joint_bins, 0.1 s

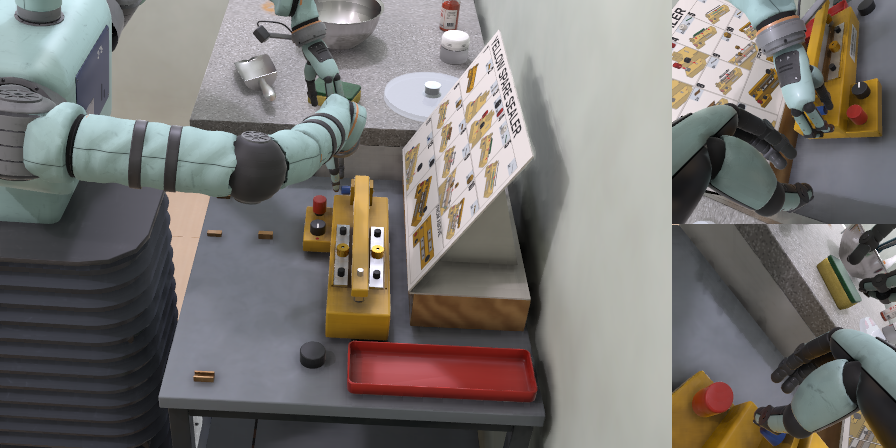R joints 90 20 -86 75 113 -46 -18, 478 132 894, 8 1 -100, -5 100 1, 25, tips 13 20 105, 18 58 106, 3 58 105. L joints 63 88 -58 124 101 -53 23, 444 235 987, 0 0 -100, -71 71 0, 25, tips 13 -20 104, 18 -58 105, 4 -58 105. Torso joints 252. Base. Camera 491 -1170 1769, -1 80 -60, 100 4 4

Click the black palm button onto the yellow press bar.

132 139 120 146 112 140 153 81 128 128 128 128 128 128 128 128 128 128 128 128 128 128 128 129 78 128 128 128 128 128 128 128 128 128 128 128 128 128
